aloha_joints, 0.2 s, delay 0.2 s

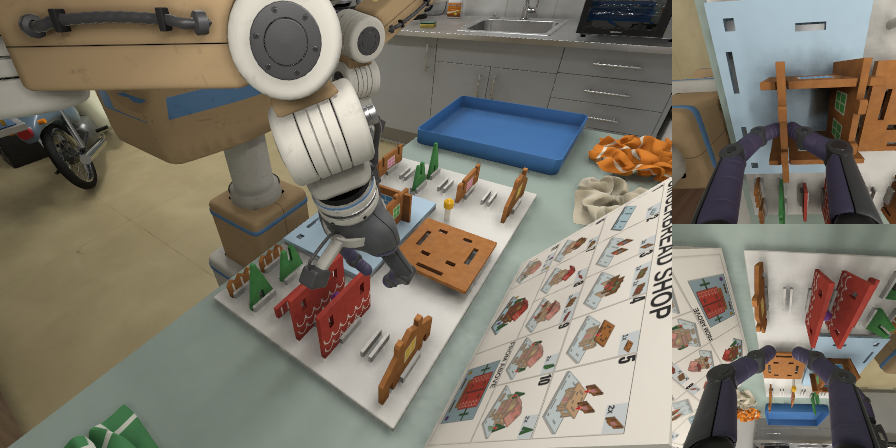R joints 96 27 -98 73 -71 20 -40, 474 -177 192, -1 34 -94, -100 0 1, 18, tips 0 -18 146, 0 17 146. L joints 97 1 -113 116 -67 -4 23, 259 81 103, -1 0 -100, 100 0 -1, 1, tips 0 9 145, 0 -9 145. Torso joints 556. Base. Camera 654 -454 528, -52 60 -61, 78 62 -7
[1.686, 0.011, -1.965, 2.026, -1.165, -0.069, 0.403, 0.01, 0.000, 0.009, 0.145, 0.000, -0.009, 0.145, 1.681, 0.465, -1.709, 1.275, -1.246, 0.346, -0.703, 0.14, 0.000, -0.018, 0.146, 0.000, 0.017, 0.146, 0.556, 0.000, 0.000, 0.000]

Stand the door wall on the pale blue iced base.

[1.659, 0.005, -1.984, 2.003, -1.154, -0.094, 0.386, 0.00, 0.000, -0.011, 0.133, 0.000, 0.020, 0.128, 1.681, 0.465, -1.709, 1.275, -1.246, 0.346, -0.703, 0.15, 0.000, -0.017, 0.146, 0.000, 0.018, 0.146, 0.556, 0.000, 0.000, 0.000]
